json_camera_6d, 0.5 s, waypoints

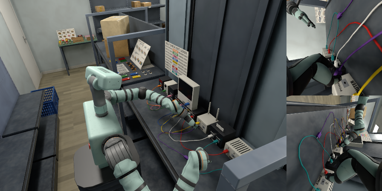R 328 317 888, 73 51 45, -16 -52 84, 14, tips 12 20 105, 13 58 105, 5 36 62. L 351 203 1152, 70 42 57, -37 -48 80, 5, tips 13 -27 104, 13 -52 105, 6 -38 53. Base. Camera 882, -7 -84 -53
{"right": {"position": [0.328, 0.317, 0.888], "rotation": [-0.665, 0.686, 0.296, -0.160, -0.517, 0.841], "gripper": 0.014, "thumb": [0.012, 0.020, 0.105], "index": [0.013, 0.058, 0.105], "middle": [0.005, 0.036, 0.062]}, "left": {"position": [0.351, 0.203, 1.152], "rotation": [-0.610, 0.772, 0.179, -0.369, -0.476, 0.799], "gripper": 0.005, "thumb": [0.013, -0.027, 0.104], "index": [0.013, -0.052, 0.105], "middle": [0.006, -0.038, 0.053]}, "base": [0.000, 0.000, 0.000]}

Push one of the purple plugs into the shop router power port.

{"right": {"position": [0.328, 0.318, 0.889], "rotation": [-0.665, 0.686, 0.295, -0.160, -0.516, 0.841], "gripper": 0.015, "thumb": [0.012, 0.020, 0.105], "index": [0.013, 0.058, 0.105], "middle": [0.005, 0.036, 0.062]}, "left": {"position": [0.353, 0.206, 1.157], "rotation": [-0.785, 0.617, 0.044, -0.332, -0.480, 0.812], "gripper": 0.000, "thumb": [0.013, -0.033, 0.103], "index": [0.014, -0.044, 0.103], "middle": [0.006, -0.038, 0.053]}, "base": [0.000, 0.000, 0.000]}
